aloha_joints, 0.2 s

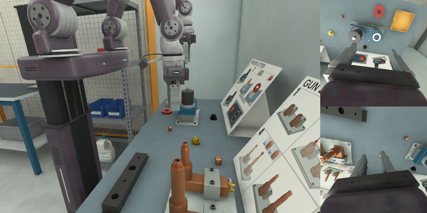R joints -6 33 22 107 -1 18 -14, 414 -152 173, 0 -1 -100, -35 94 0, 40. L joints 4 15 22 108 0 35 -4, 411 210 282, 1 0 -100, 0 100 0, 94. Torso joints 883. Base. Camera 516 -682 350, -25 91 -32, 97 25 -5
[0.061, 0.258, 0.380, 1.887, 0.004, 0.606, -0.065, 1.00, -0.108, 0.576, 0.379, 1.865, -0.016, 0.322, -0.238, 0.43, 0.883, 0.000, 0.000, 0.000]

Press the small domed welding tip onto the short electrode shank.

[0.062, 0.258, 0.381, 1.886, 0.006, 0.605, -0.067, 1.00, -0.266, 0.561, 0.393, 1.887, -0.016, 0.303, -0.184, 0.43, 0.883, 0.000, 0.000, 0.000]
